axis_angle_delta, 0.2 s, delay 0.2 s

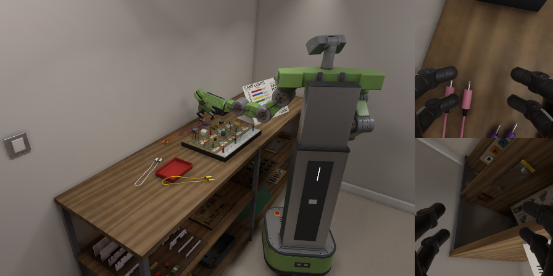R 504 -121 30, 57 10 -82, -18 98 0, 90, tips 19 -53 147, 18 53 146, -18 53 147, -18 -53 147. L 464 683 37, 51 -15 -85, -28 -96 0, 58, tips 19 37 138, 18 -37 138, -18 -37 137, -18 37 137. Base. Camera -1567 499 921, 88 8 -47, 9 -100 0

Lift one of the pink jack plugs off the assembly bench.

right position: -0.1 0.0 0.0; rotation: 0.50 -0.86 0.09 0.1; gripper: 9.0; thumb: 0.0 0.0 0.0; index: 0.0 0.0 0.1; middle: 0.0 0.0 0.0; ring: 0.0 0.0 0.0
left position: 0.8 1.5 -1.5; rotation: -0.17 -0.64 -0.75 0.4; gripper: 5.8; thumb: 0.0 0.0 0.0; index: 0.0 0.0 0.0; middle: 0.0 0.0 0.1; ring: 0.0 0.0 0.0
base: 0.0 0.0 0.0
